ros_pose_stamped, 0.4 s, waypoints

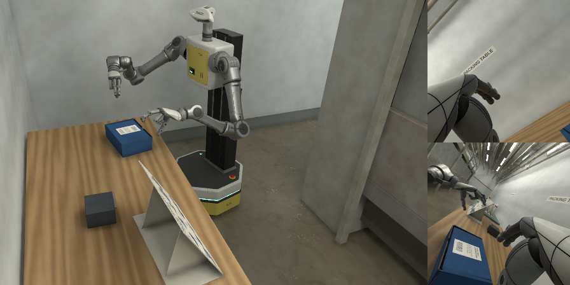R 648 -47 207, 22 43 -88, 38 79 48, 99, tips 9 -7 134, 26 108 135, 7 108 135, -11 43 71. L 672 372 195, 78 -12 -61, -61 9 -79, 99, tips 9 7 134, 25 -109 135, 7 -109 135, -11 -44 71. Base. Camera 1420 1742 1009, -56 -66 -50, -78 62 5
right_pose: {position: {x: 0.6477, y: -0.0469, z: 0.2069}, orientation: {x: 0.217, y: 0.944, z: 0.242, w: 0.061}}
right_gripper: {position: 0.0990}
right_thumb: {thumb_x: 0.0092, thumb_y: -0.0069, thumb_z: 0.1340}
right_index: {index_x: 0.0257, index_y: 0.1085, index_z: 0.1352}
right_middle: {middle_x: 0.0072, middle_y: 0.1080, middle_z: 0.1351}
right_ring: {ring_x: -0.0106, ring_y: 0.0434, ring_z: 0.0713}
left_pose: {position: {x: 0.6717, y: 0.3718, z: 0.1955}, orientation: {x: -0.585, y: 0.681, z: -0.334, w: 0.287}}
left_gripper: {position: 0.0990}
left_thumb: {thumb_x: 0.0093, thumb_y: 0.0066, thumb_z: 0.1336}
left_index: {index_x: 0.0252, index_y: -0.1087, index_z: 0.1351}
left_middle: {middle_x: 0.0067, middle_y: -0.1086, middle_z: 0.1354}
left_ring: {ring_x: -0.0108, ring_y: -0.0435, ring_z: 0.0711}
base: {forward: 0.0000, left: 0.0000, turn_left: 0.000}

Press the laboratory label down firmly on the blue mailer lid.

right_pose: {position: {x: 0.6437, y: -0.0543, z: 0.2061}, orientation: {x: 0.220, y: 0.941, z: 0.250, w: 0.058}}
right_gripper: {position: 0.0987}
right_middle: {middle_x: 0.0072, middle_y: 0.1082, middle_z: 0.1351}
right_ring: {ring_x: -0.0106, ring_y: 0.0435, ring_z: 0.0714}
left_pose: {position: {x: 0.6719, y: 0.3719, z: 0.1953}, orientation: {x: -0.585, y: 0.681, z: -0.334, w: 0.287}}
left_gripper: {position: 0.0988}
left_thumb: {thumb_x: 0.0098, thumb_y: 0.0069, thumb_z: 0.1333}
left_index: {index_x: 0.0251, index_y: -0.1089, index_z: 0.1350}
left_middle: {middle_x: 0.0066, middle_y: -0.1085, middle_z: 0.1347}
left_ring: {ring_x: -0.0108, ring_y: -0.0433, ring_z: 0.0709}
